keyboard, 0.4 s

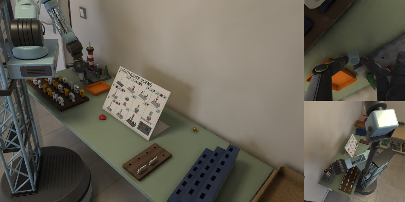R -424 911 1653, 17 97 15, -9 -14 99, 29, tips 0 -28 176, 30 122 160, 0 24 178, -30 121 160. Base. Camera 951, 4 54 84, 100 -8 0

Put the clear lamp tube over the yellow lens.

> d3 r59 w9 x15 index 0 -9 7 ring 0 -9 6
